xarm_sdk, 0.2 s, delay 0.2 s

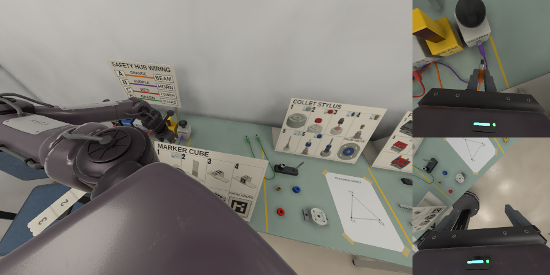R 457 -336 457, 0 0 -100, 0 -100 0, 110. L 263 522 87, 30 6 -95, 19 -98 0, 13. Base. Head 49 52. Camera 103 58 685, 41 47 -79, 75 -66 0
right.set_servo_cartesian([457.4, -335.8, 457.2, 180.0, 0.1, 0.0])
right.set_gripper_position(850)
left.set_servo_cartesian([263.0, 521.7, 87.1, -179.9, -17.7, 11.0])
left.set_gripper_position(103)
base.move(0.0, 0.0, 0.0)
head.move(48.7, 51.7)

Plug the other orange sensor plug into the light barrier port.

right.set_servo_cartesian([457.4, -335.7, 457.3, 180.0, 0.1, 0.0])
left.set_servo_cartesian([240.4, 568.1, 69.0, -179.6, -19.1, 33.8])
left.set_gripper_position(3)
head.move(48.6, 51.7)
